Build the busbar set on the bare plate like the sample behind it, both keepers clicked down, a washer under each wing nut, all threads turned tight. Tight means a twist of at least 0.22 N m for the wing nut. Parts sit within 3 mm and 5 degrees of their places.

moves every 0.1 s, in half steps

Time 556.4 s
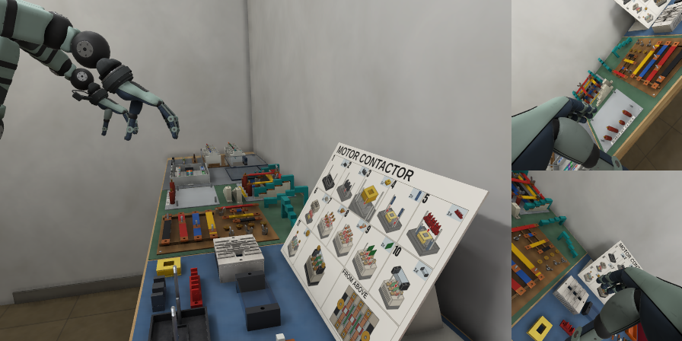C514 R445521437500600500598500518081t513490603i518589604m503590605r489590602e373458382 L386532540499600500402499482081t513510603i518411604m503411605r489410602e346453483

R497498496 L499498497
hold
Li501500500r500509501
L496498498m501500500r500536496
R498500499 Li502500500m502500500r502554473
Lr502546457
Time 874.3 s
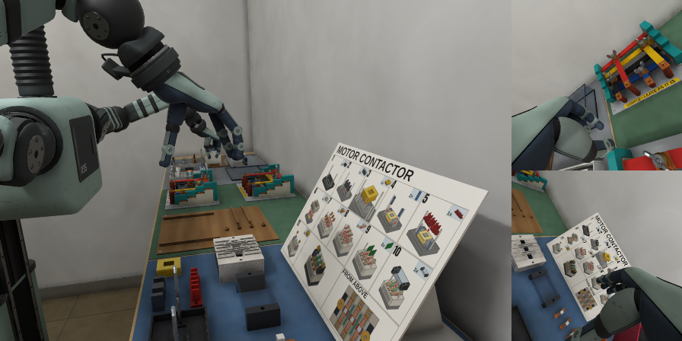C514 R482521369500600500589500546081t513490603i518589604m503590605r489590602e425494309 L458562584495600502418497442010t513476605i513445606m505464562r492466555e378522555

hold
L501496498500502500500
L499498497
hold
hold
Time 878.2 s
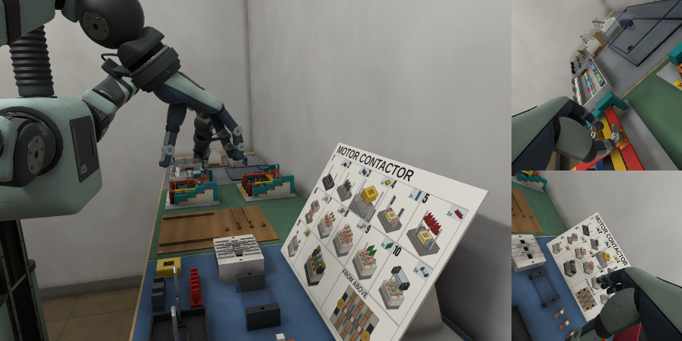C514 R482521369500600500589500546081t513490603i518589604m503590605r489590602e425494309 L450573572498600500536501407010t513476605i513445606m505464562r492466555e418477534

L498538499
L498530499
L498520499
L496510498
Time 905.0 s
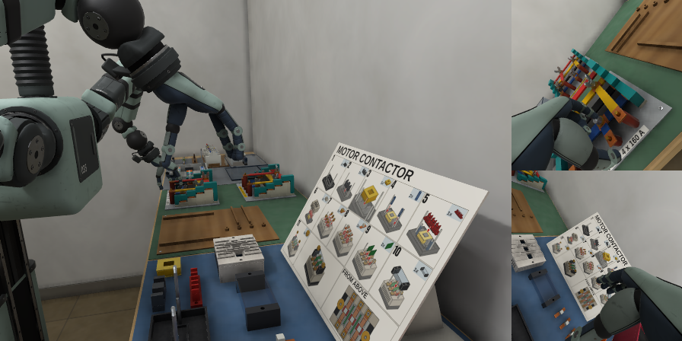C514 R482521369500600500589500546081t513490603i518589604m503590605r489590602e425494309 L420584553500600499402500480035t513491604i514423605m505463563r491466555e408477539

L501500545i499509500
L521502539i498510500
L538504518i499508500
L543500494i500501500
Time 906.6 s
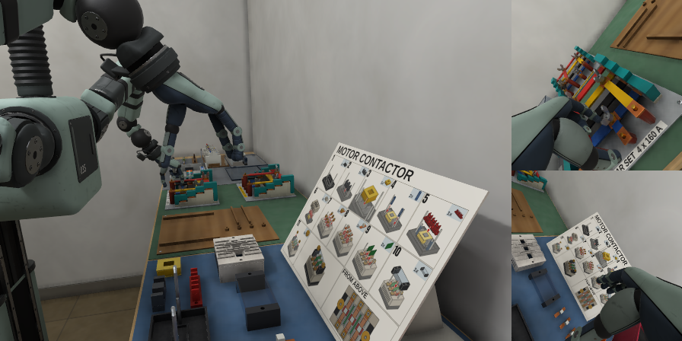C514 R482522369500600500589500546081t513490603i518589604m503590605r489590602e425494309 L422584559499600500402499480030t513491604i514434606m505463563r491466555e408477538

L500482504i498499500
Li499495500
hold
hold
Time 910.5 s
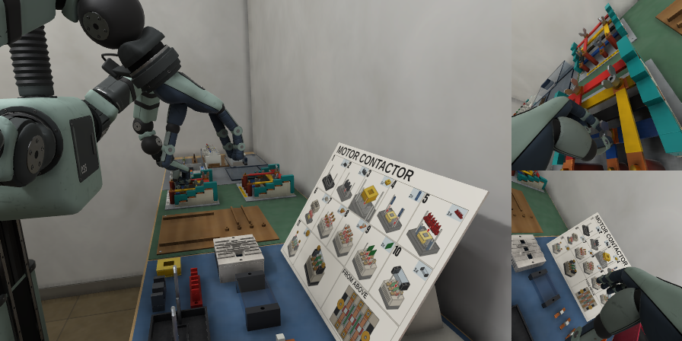C514 R482521369500600500589500546081t513490603i518589604m503590605r489590602e425494309 L430588557499600499424499435003t513472604i513451605m505463560r491466554e422476531

L496498498500582500500m500500497r500500498
L496498500500602500500r500500498
L494498499501606498500i503515495m500500497r500500498
L494498499500606500500
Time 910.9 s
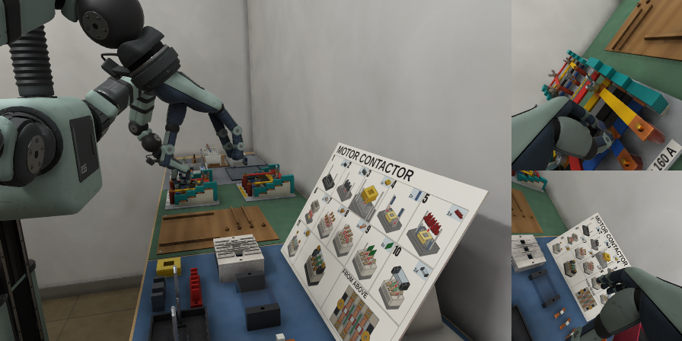C514 R482521369500600500589500546081t513490603i518589604m503590605r489590602e425494309 L431588557499600500400499496002t517471604i513450605m505463557r491466551e415481539

L495500497499608502500t496488496m500500497r500500498
L495500497497608501500
L494500495497606501500t495489496m500500498r500499498e503534517
L493500497499604502500e503528512
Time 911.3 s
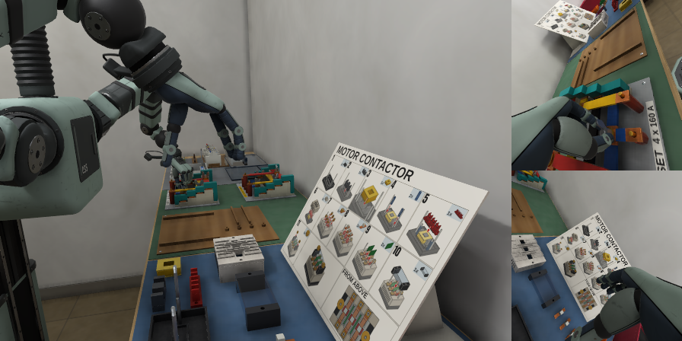C514 R483521369500600500589500546081t513490603i518589604m503590605r489590602e425494309 L431588557499600499426500567002t517470604i513449606m505463554r491466549e415489543

L491500496500606500500t494489496i503518493m500499498r500499498e514530507
L490500498499606502500e528528498
L490500498499602502500e544526487
L490500498499578502500
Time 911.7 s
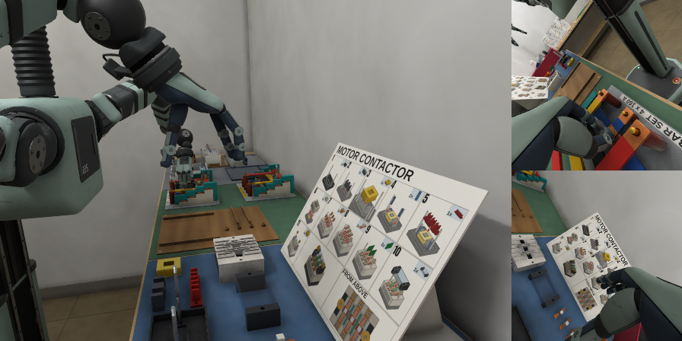C514 R483522369500600500589500546081t513490603i518589604m503590605r489590602e425494309 L432588557500600499493501600003t519470604i513449606m505462553r491465548e421494542

L489500499499552502500t490489496r500499499
L494498499500496500500
hold
hold
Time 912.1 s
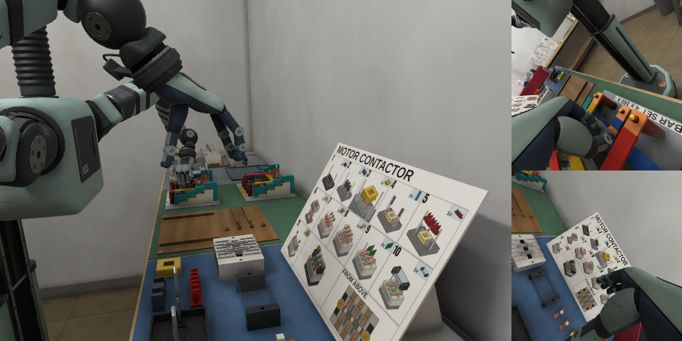C514 R482521369500600500589500546081t513490603i518589604m503590605r489590602e425494309 L432588557500600499503501600003t518471604i513450606m505462553r491464547e422495542

hold
hold
L498498499500500500500
hold
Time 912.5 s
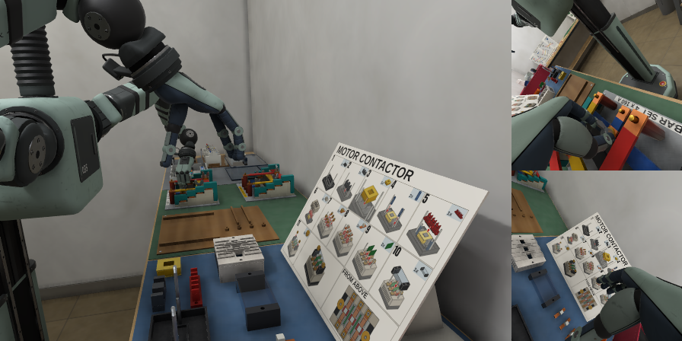C514 R482522369500600500589500546081t513490603i518589604m503590605r489590602e425494309 L432588557500600499503501600003t518471604i513450606m505462553r491464547e422495542

hold
hold
L498498499500500500500
hold
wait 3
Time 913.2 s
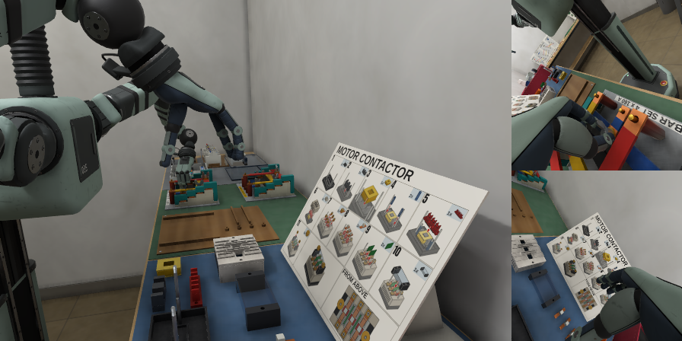C514 R482521369500600500589500546081t513490603i518589604m503590605r489590602e425494309 L432588557501600498503502600003t518471604i513450606m505462553r491464547e422495542

L496498498501490503500t494494498i502510497
L496498498501478503500t499499500i500501500
L496498498502472501500t500501500i500499500
L496494498500472500500
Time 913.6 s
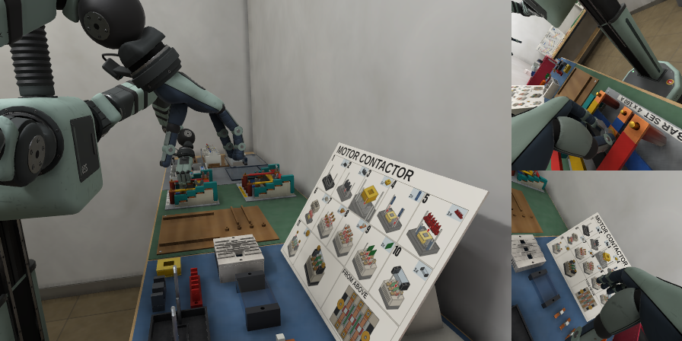C514 R482521369500600500589500546081t513490603i518589604m503590605r489590602e425494309 L432588557500600499490501600005t518472604i513449606m505462553r491464547e420493543

L496476498500482500500t500501500i500499500
L499456497500488500500
L501450498500472500500t500503500i500497500
L502454496500446500500t500502500i500497499m500500501
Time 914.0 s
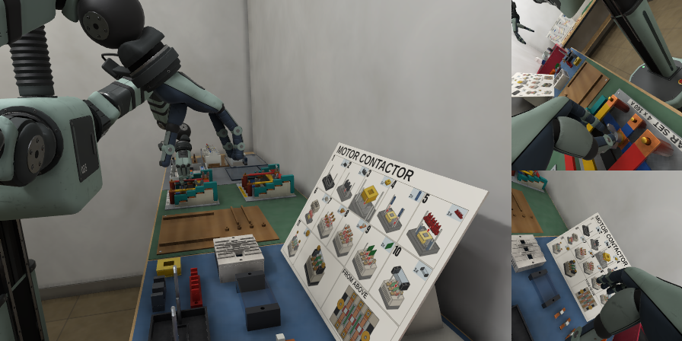C514 R482521369500600500589500546081t513490603i518589604m503590605r489590602e425494309 L432581557500600499475501597006t518473604i513447606m505462553r491464547e416487542

L507460494500430500500t498502500m500500502r500501504
L513466491499426502500t497502500m500501506r500503505
L521474488499424502500t496501500m500501504r500502506
L527480486500424500500t497501500i500501500m500501506r500501505
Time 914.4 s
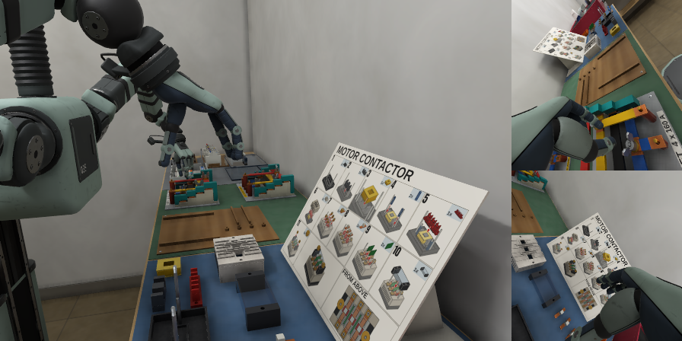C514 R482521369500600500589500546081t513490603i518589604m503590605r489590602e425494309 L434574555500600499429501570010t515476604i513444605m505463557r492466551e411476537

L532486484500426500500t498501500i500501500m500499503r500500504
L532492484502426501500m500499503
L532496484502426501500m500500502
L529498485500430500500t499500500m500501503
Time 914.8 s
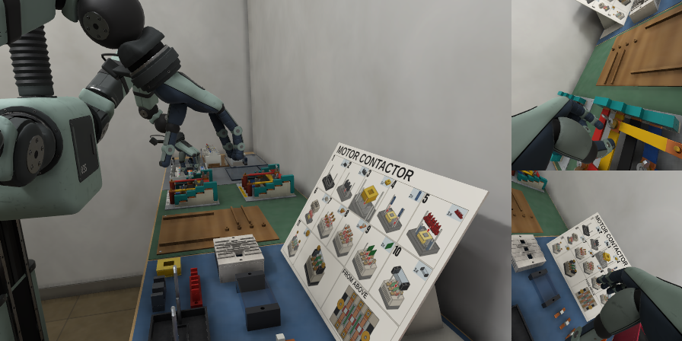C514 R482521369500600500589500546081t513490603i518589604m503590605r489590602e425494309 L441572552499600499402499522010t513476604i513445605m506463560r491466555e412468529

L527500486500438500500m500500501
L523500489501448498500m500500501
L518504491503464499500
L515508492500478500500
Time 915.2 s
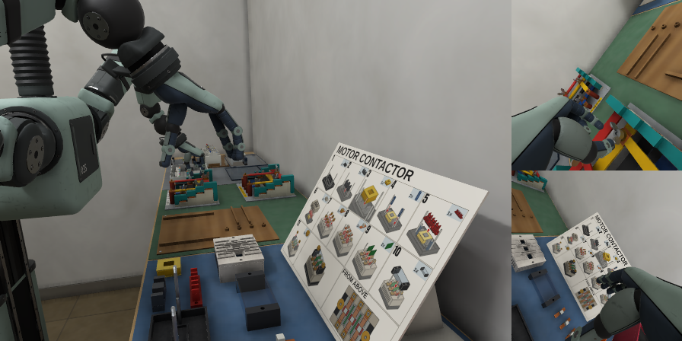C514 R482521369500600500589500546081t513490603i518589604m503590605r489590602e425494309 L446573550499600500401499484010t513476604i513445605m506463562r491466555e416464523

hold
L501500498500498500500
L497498501
hold
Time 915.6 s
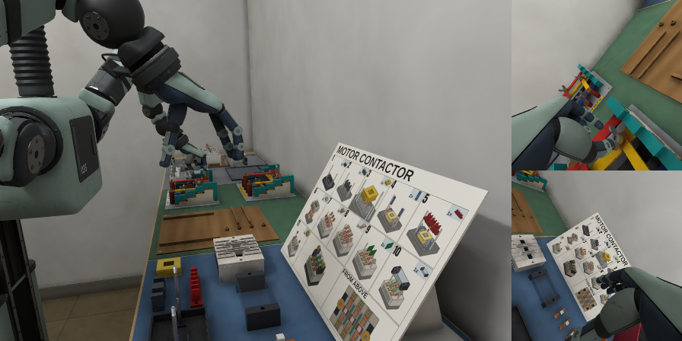C514 R482521369500600500589500546081t513490603i518589604m503590605r489590602e425494309 L447573549499600500402499480010t513476604i513445605m506463562r491466555e418464522

hold
hold
L492502503t500504500i500496500
L487502505t500508500i500493500
L484502506t500511500i500490500
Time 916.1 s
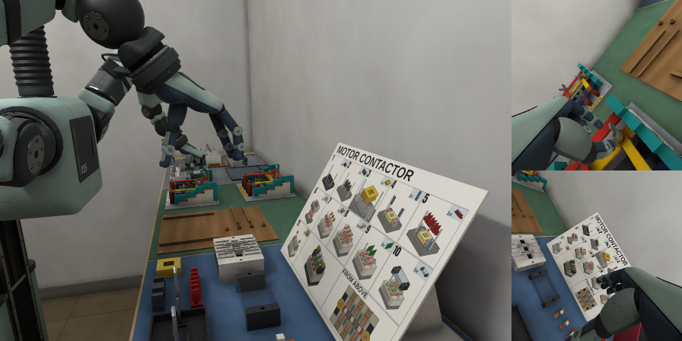C514 R482521369500600500589500546081t513490603i518589604m503590605r489590602e425494309 L446574549499600500402499480014t513479604i513442605m506463562r491466555e417465522

L484502506t500512500i500489500
L483504508
L483504508
L484502506
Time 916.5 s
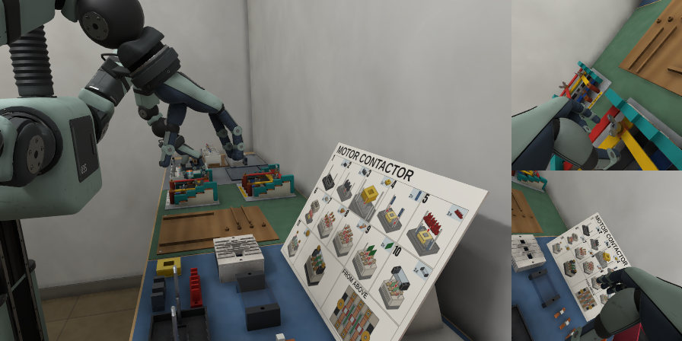C514 R482521369500600500589500546081t513490603i518589604m503590605r489590602e425494309 L443575551499600499402499480031t512490604i513431605m506463562r491466555e415465525

L484504506
L489514504
L498520499
L514514489
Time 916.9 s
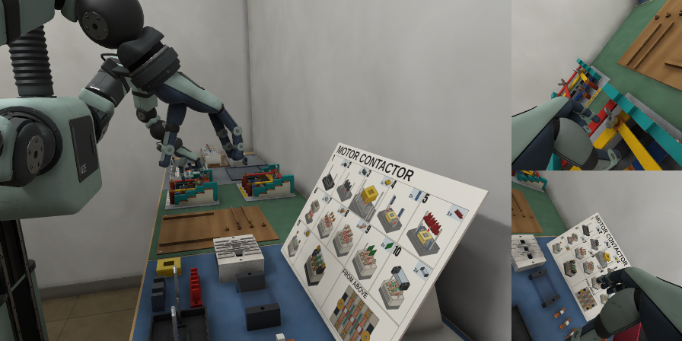C514 R482521369500600500589500546081t513490603i518589604m503590605r489590602e425494309 L441577552499600499402499480032t512491604i513431605m506463562r491466555e415467527

L525506476
L511500463
L488498459
L466498468501500498500
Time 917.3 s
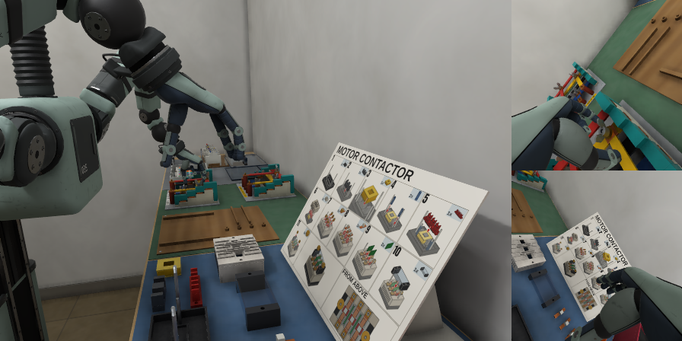C514 R483522369500600500589500546081t513490603i518589604m503590605r489590602e425494309 L444578545499600500402499480032t512491604i512429605m506463562r491466555e417467525

L454498485
L452500508
L461500530i500505500
L484500543i500507500
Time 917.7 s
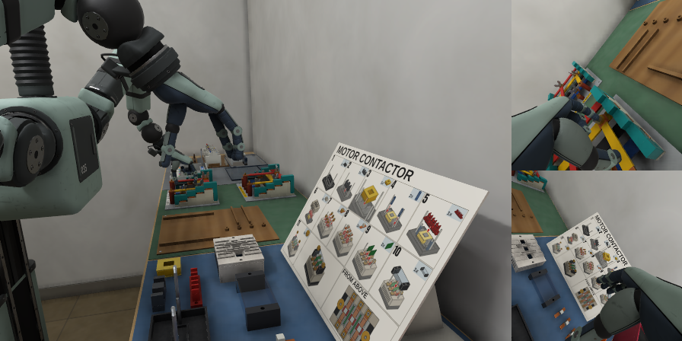C514 R482521369500600500589500546081t513490603i518589604m503590605r489590602e425494309 L436578546500600500402499480033t512491604i514427605m506463562r491466555e411467528

L506500547i499506500
L530500534
L544500514i499499500
L541498488i500498500
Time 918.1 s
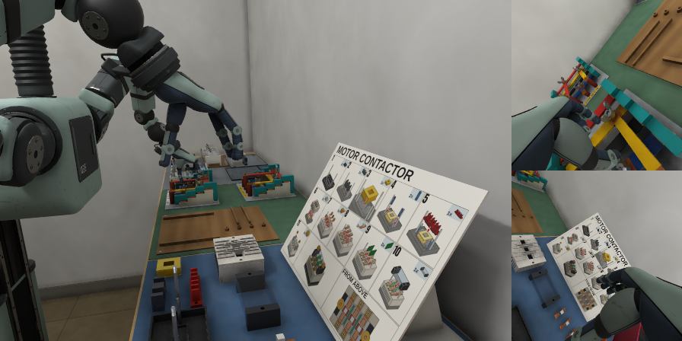C514 R482521369500600500589500546081t513490603i518589604m503590605r489590602e425494309 L441578553499600500402499480031t512491604i513433605m506463562r491466555e413468529

L531498468i500497500
L509498458
L487498458
L467498471
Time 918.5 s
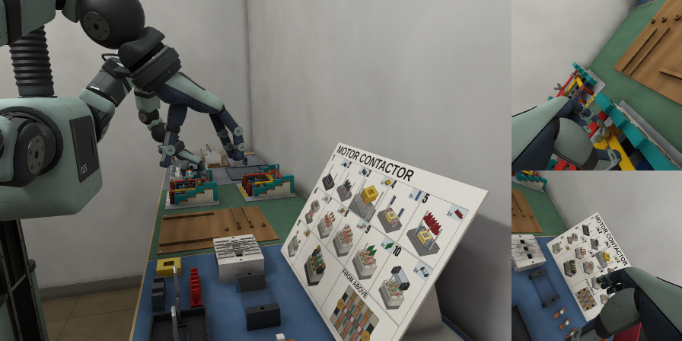C514 R482522369500600500589500546081t513490603i518589604m503590605r489590602e425494309 L443578545499600500402499480033t512491604i512429605m506463562r491466555e416467525

L455500488
L454500509
L460500528i500506500
L482500542i500507500
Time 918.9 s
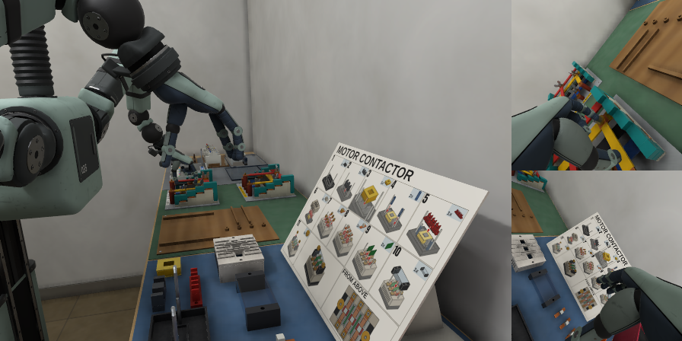C514 R482521369500600500589500546081t513490603i518589604m503590605r489590602e425494309 L436578545500600500402500480034t512491604i513427605m506463562r491466555e411467528

L505500546i499507500
L529500536
L543500516
L543500489i500498500
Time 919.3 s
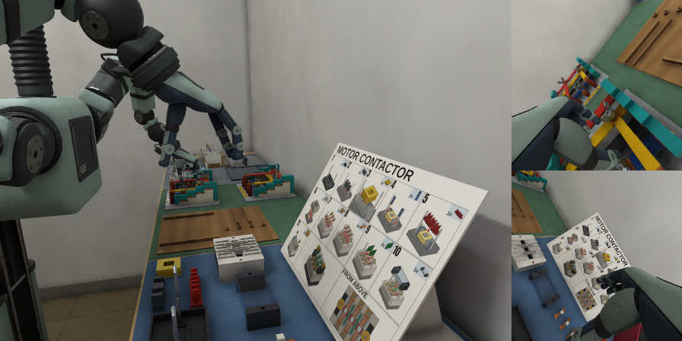C514 R482521369500600500589500546081t513490603i518589604m503590605r489590602e425494309 L439578552500600500402499480030t512491604i513434605m506463562r491466555e413468529

L530498470i500497500
L509498458i500497500
L487498458
L465500470
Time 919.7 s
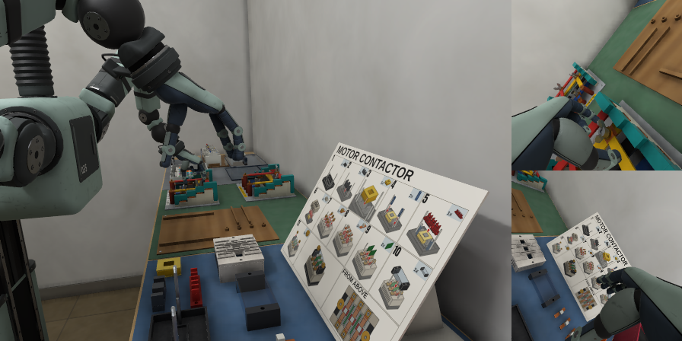C514 R482522369500600500589500546081t513490603i518589604m503590605r489590602e425494309 L443578545499600500402499480032t512491604i512430605m506463562r491466555e416467526

L453500487
L454500509
L462500529i501505500
L482500542i500507500
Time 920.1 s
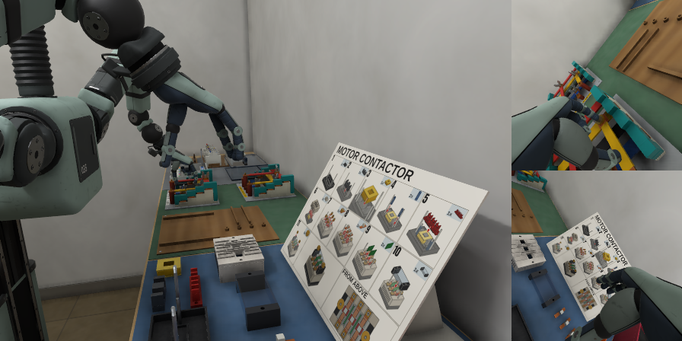C514 R482521369500600500589500546081t513490603i518589604m503590605r489590602e425494309 L436578546500600500402499480033t512491604i513427605m506463562r491466555e410467529

L506500547
L529500536i499503500
L544500514
L543500489i499498500
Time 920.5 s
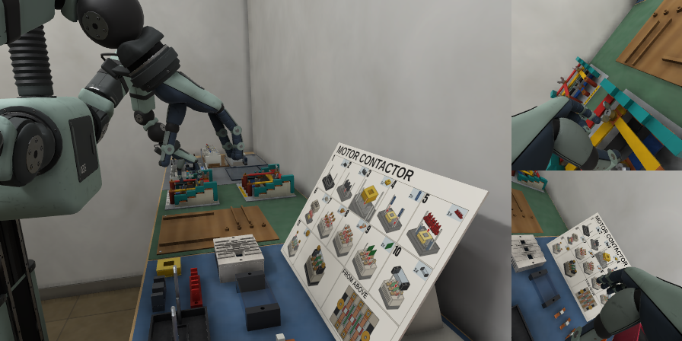C514 R482521369500600500589500546081t513490603i518589604m503590605r489590602e425494309 L440579553499600500402499480031t512491604i513433605m506463562r491466555e412468529

L532498471i500498500
L509496458i500498500
L487498456
L466500468i500499500
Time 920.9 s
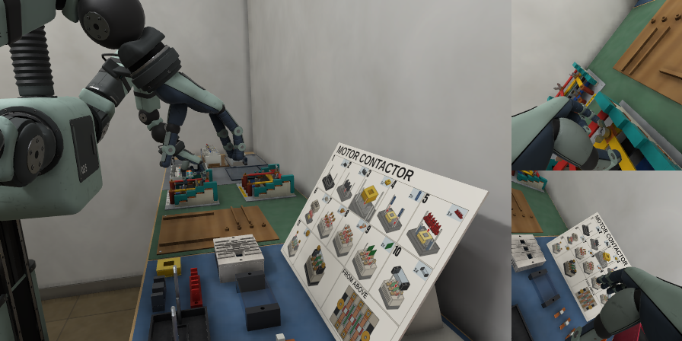C514 R482521369500600500589500546081t513490603i518589604m503590605r489590602e425494309 L444578545499600500402499480032t512491604i512430605m506463562r491466555e415467526

L453500487
L453500511
L462500529i500505500
L482500542i500506500
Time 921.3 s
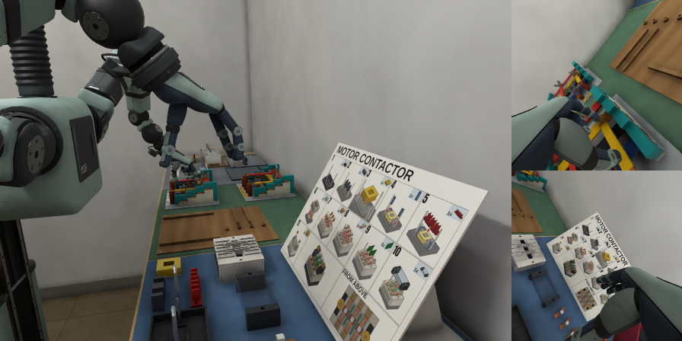C514 R482521369500600500589500546081t513490603i518589604m503590605r489590602e425494309 L436579546500600500402499480033t512491604i514427605m506463562r491466555e410467529

L505500546i499506500
L529500536
L544500514i499500501
L543500489i499499500
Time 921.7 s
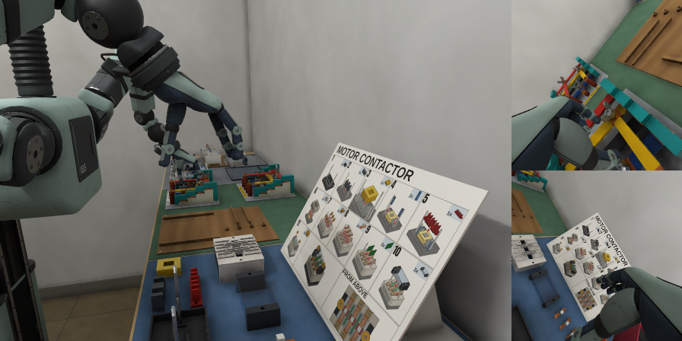C514 R482521369500600500589500546081t513490603i518589604m503590605r489590602e425494309 L440579553499600500402499480031t512491604i513433605m506463562r491466555e412468529

L532498469i500498500
L509496458i500498500
L487498458
L465500470
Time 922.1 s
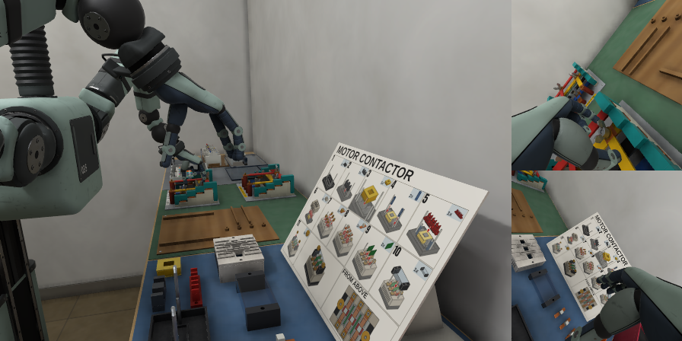C514 R482522369500600500589500546081t513490603i518589604m503590605r489590602e425494309 L444579545499600500402499480032t512491604i512429605m506463562r491466555e415467526

L453500487i501501500
L454500509i501503500
L462500529i501505500
L482500542i500507500
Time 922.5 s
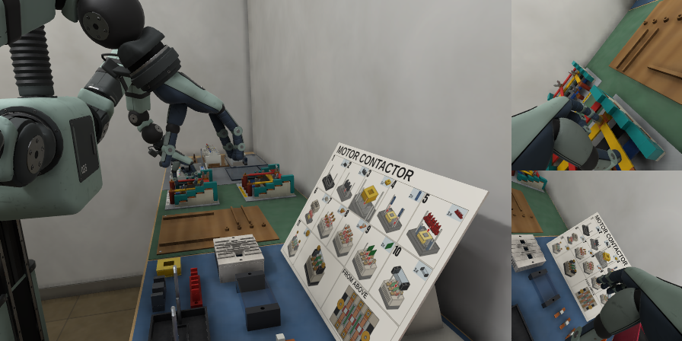C514 R482521369500600500589500546081t513490603i518589604m503590605r489590602e425494309 L436579546500600500402499480034t512491604i514427605m506463562r491466555e410467529

L505500546i499507500
L527500533
L538498509
L528486498i499498500
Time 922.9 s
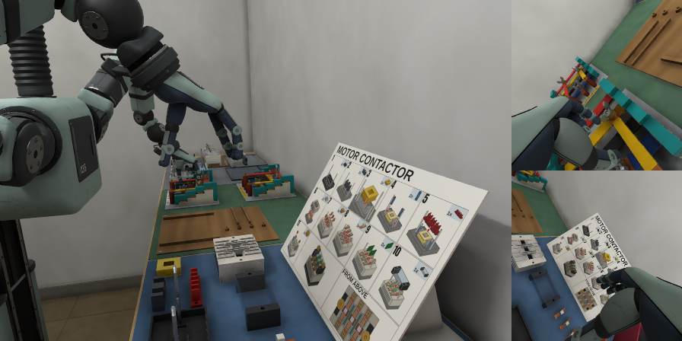C514 R482521369500600500589500546081t513490603i518589604m503590605r489590602e425494309 L440579552499600499402499480030t512491604i513434605m506463562r491466555e411468529

L510476498i500497500
L498480499i500497500
hold
L497498501
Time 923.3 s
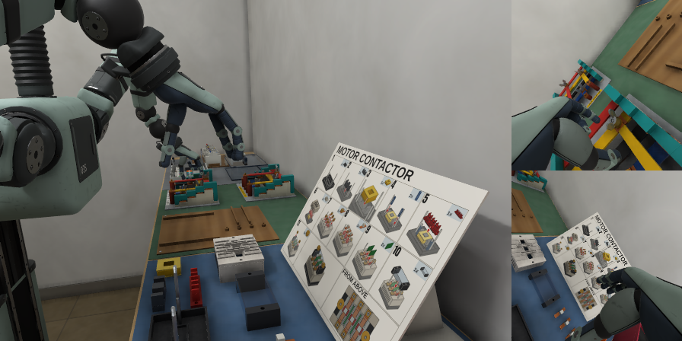C514 R482521369500600500589500546081t513490603i518589604m503590605r489590602e425494309 L441575552499600500402499480031t512491604i513431605m506463562r491466555e412466527

Li500499500
hold
L504500497
L507502494499500502500
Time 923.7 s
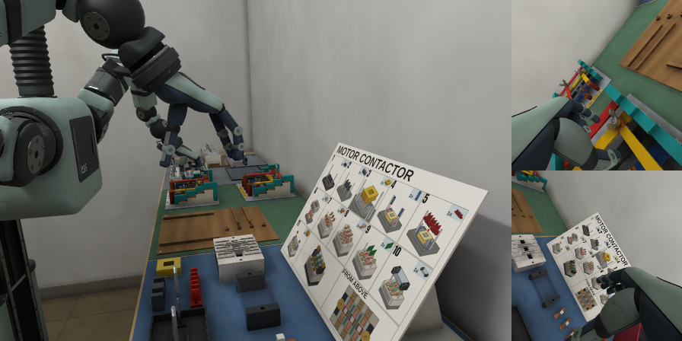C514 R482521369500600500589500546081t513490603i518589604m503590605r489590602e425494309 L442576552499600500402499480032t512491604i513431605m506463562r491466555e412466527

L506512496
L504520495500500500500
L508516484
L512506470
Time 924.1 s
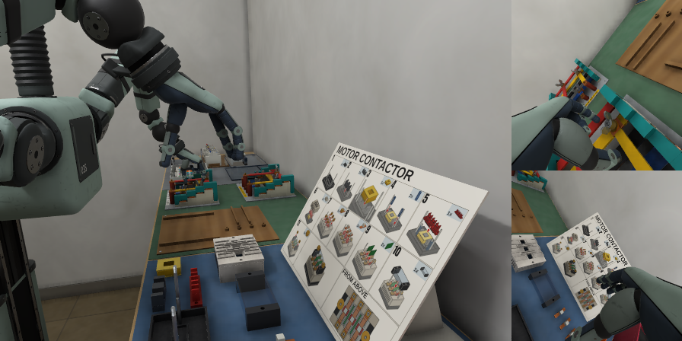C514 R482521369500600500589500546081t513490603i518589604m503590605r489590602e425494309 L444579550499600500402499480032t512491604i513430605m506463562r491466555e414467528

L497498463
L477498465
L458498480
L450500498
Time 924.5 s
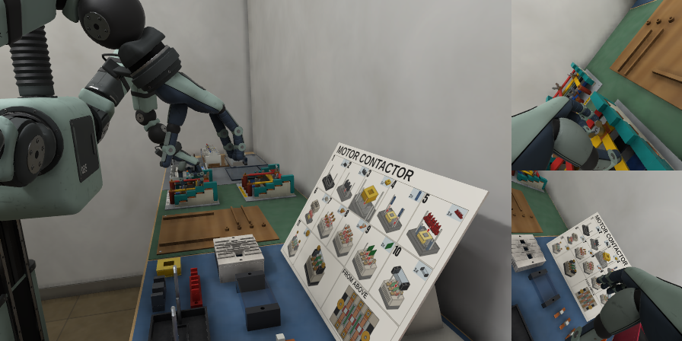C514 R482522369500600500589500546081t513490603i518589604m503590605r489590602e425494309 L441579544499600500402499480034t512491604i512427605m506463562r491466555e413466527

L457500521i501505500
L472500540i500507500
L498500546i499508500
L521500543
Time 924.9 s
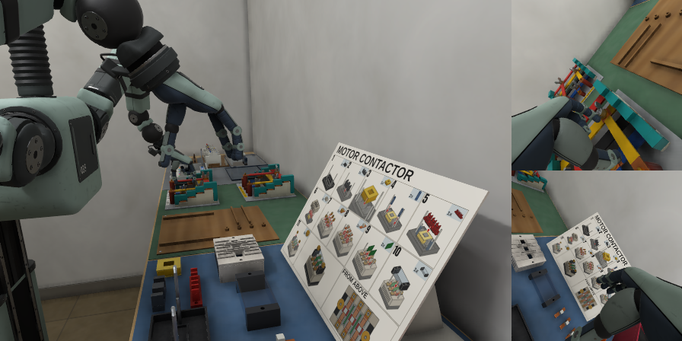C514 R482521369500600500589500546081t513490603i518589604m503590605r489590602e425494309 L436579549499600499402499480031t512491604i514433605m506463562r491466555e409467530

L540500523
L545500499
L531498477i500497500
L513494464
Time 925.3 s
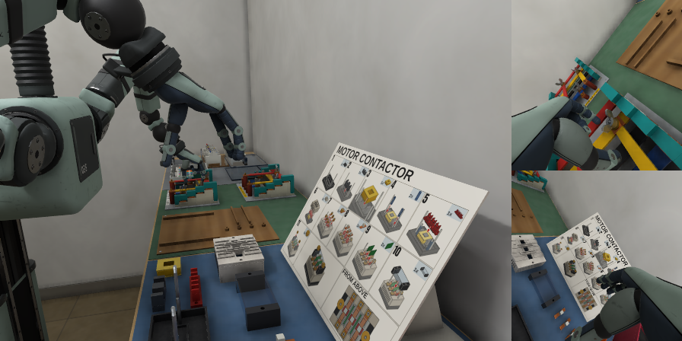C514 R482521369500600500589500546081t513490603i518589604m503590605r489590602e425494309 L443579552499600499402499480030t512491604i512434605m506463562r491466555e414468528

L500486471
L498476490
L498482499i500499500
hold
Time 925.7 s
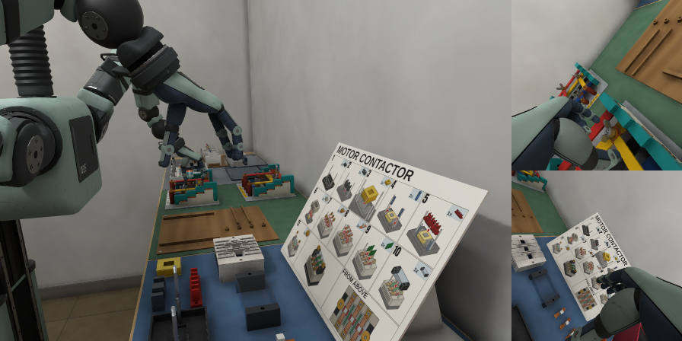C514 R482521369500600500589500546081t513490603i518589604m503590605r489590602e425494309 L444576547499600500402499480032t512491604i512431605m506463562r491466555e414465524

hold
hold
L491500514
L487502527
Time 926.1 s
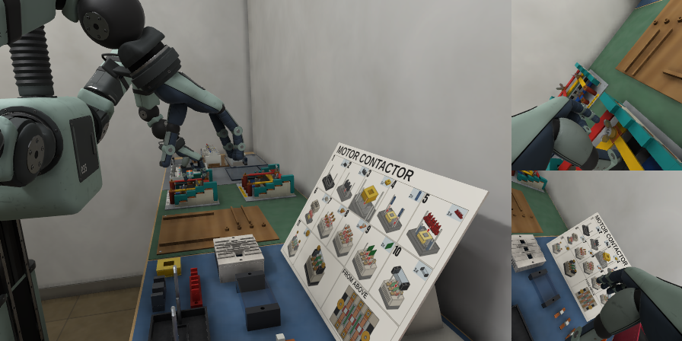C514 R482522369500600500589500546081t513490603i518589604m503590605r489590602e425494309 L444576548499600500402499480032t512491604i512430605m506463562r491466555e413465525

L490510522
L497520505
L507516486
L515506469
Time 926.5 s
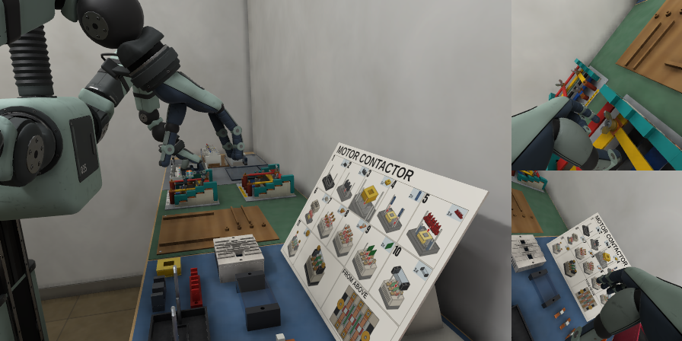C514 R482521369500600500589500546081t513490603i518589604m503590605r489590602e425494309 L444579550499600500402499480032t512491604i512430605m506463562r491466555e414467528

L498498462
L475498464
L456498481
L451500501
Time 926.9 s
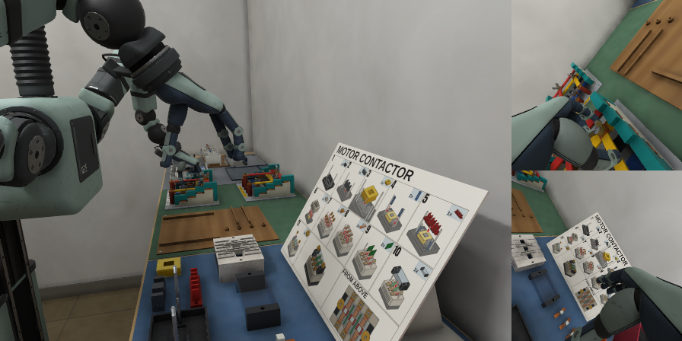C514 R482522369500600500589500546081t513490603i518589604m503590605r489590602e425494309 L442579544499600500402499480033t512491604i512427605m506463562r491466555e412466527

L459500525i501505500
L474500541i500507500
L498500546i499508500
L522500542
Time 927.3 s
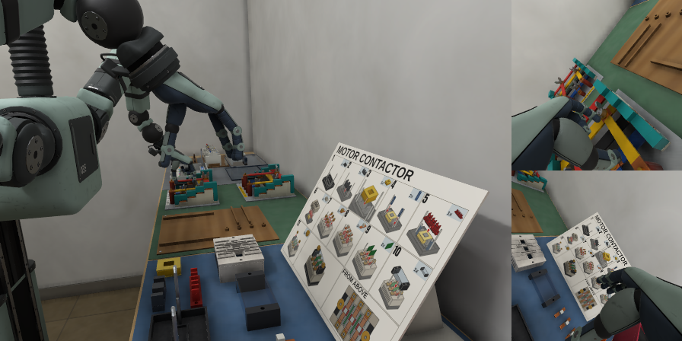C514 R482521369500600500589500546081t513490603i518589604m503590605r489590602e425494309 L436579550499600499402499480031t512491604i514433605m506463562r491466555e409467530

L541500522
L545500499i499498500
L529498476i500497500
L511494463i500497500
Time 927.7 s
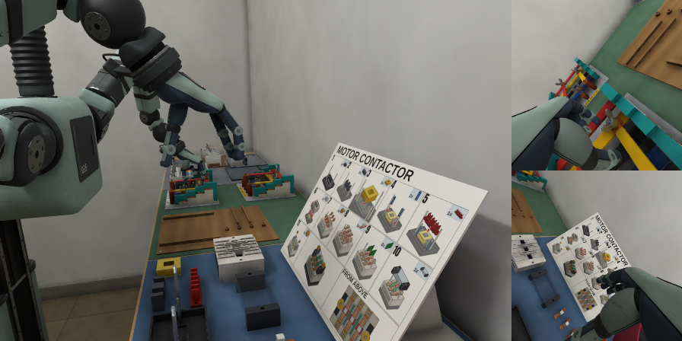C514 R483522369500600500589500546081t513490603i518589604m503590605r489590602e425494309 L444579551498600500402498480030t512491604i512433605m506463562r491466555e413468528

L500484471
L498476490
L497482501i500499500
hold
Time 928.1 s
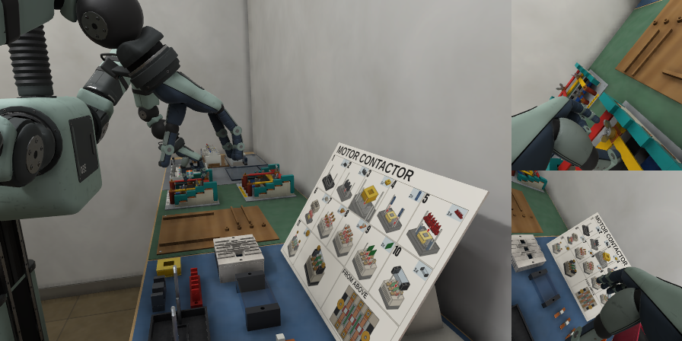C514 R482521369500600500589500546081t513490603i518589604m503590605r489590602e425494309 L444576547499600500402499480032t512491604i512431605m506463562r491466555e413464525

hold
hold
L494500513
L491504524
